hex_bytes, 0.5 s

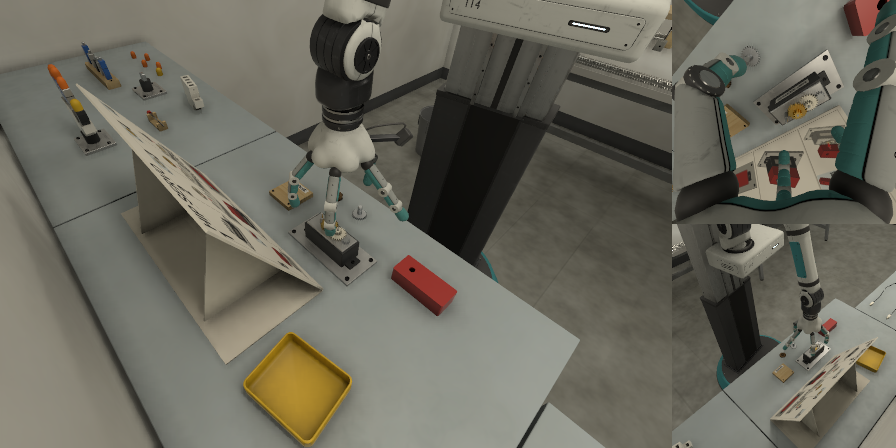R 15 407 450, 0 100 0, -73 0 -68, 136, tips 0 -75 147, 113 -37 129, 45 62 147, -45 62 147, -112 -36 129. Base. Camera 1334, 2 73 69, 100 -3 0

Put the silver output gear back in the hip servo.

7D87357F88008008005AC8008828018008008007747477FF87E749800800800800800800800
